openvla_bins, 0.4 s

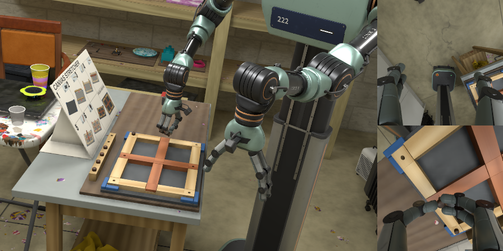R -73 27 1712, -13 88 45, -56 31 -77, 4, tips 0 -12 129, 12 9 130, -12 10 131. L 106 120 1021, -12 88 45, -82 -35 46, 126, tips 0 75 145, 12 -74 147, -12 -74 147. Base. Camera 891, 13 -88 -45

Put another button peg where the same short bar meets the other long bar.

198 135 144 128 128 128 0 128 128 128 128 128 128 128 129 128 128 128 128 128 128 128 255 128 128 128 128 128 128 128 128 128 128 128 128
